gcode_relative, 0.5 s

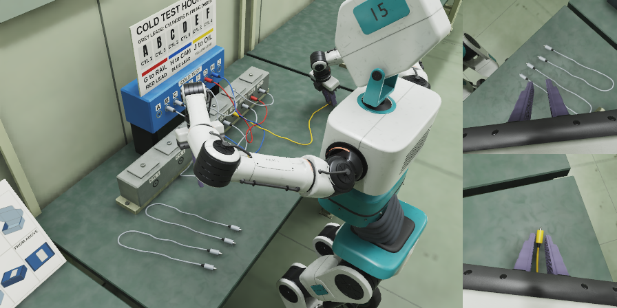R 409 -477 21, -14 -43 -89, -96 29 1, 22. L 371 347 201, -32 19 -93, 50 87 0, 27. Base. Camera -230 967 1103, 47 -57 -68, -76 -65 1

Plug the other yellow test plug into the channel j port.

T1 G91 G1 X-0.3 Y-2.6 Z-4.2 A0.0 B0.0 C0.0 S0.0
